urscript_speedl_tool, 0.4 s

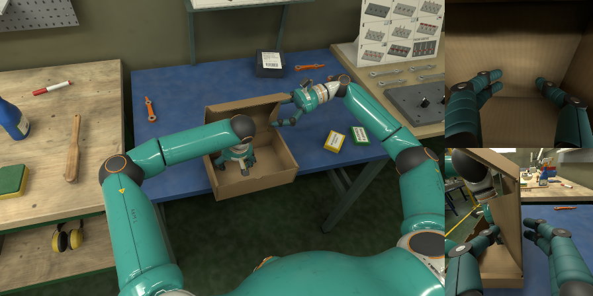R 160 594 613, -92 26 -29, -31 -1 95, 39, tips 0 -40 145, 12 15 147, -12 15 147. L 57 737 522, -2 97 22, -97 4 -23, 55, tips 0 37 145, 12 -35 146, -12 -35 146. Base. Camera 1608, 2 78 63, 100 -3 0

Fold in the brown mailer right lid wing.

speedl(in_tool([0.001, 0.000, 0.004, 0.00, 0.00, 0.00]), a=5) # right
rq_move(191) # right
set_thumb([0.000, 0.000, 0.000]) # right
set_index([0.000, -0.013, 0.000]) # right
set_middle([0.000, -0.014, 0.000]) # right
speedl(in_tool([0.000, 0.000, 0.000, 0.00, 0.00, 0.00]), a=5) # left
rq_move(152) # left
set_thumb([0.000, 0.000, 0.000]) # left
set_index([0.000, -0.003, 0.003]) # left
set_middle([0.000, 0.000, 0.000]) # left
set_base([0.000, 0.000, 0.000])
